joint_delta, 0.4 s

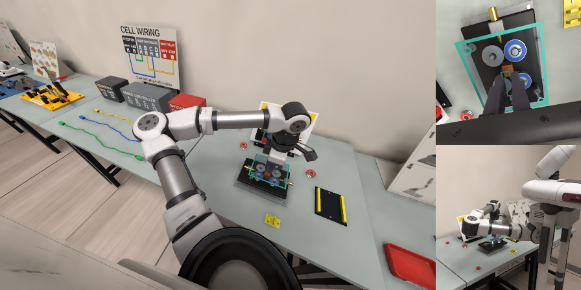R joints -54 97 78 128 77 95 23, 600 -72 106, 0 0 -100, -99 15 0, 11. Torso joints 580. Base. Camera 247 23 552, 66 20 -72, 29 -96 0

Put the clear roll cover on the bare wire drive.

R501497505502506497499489 B500500500
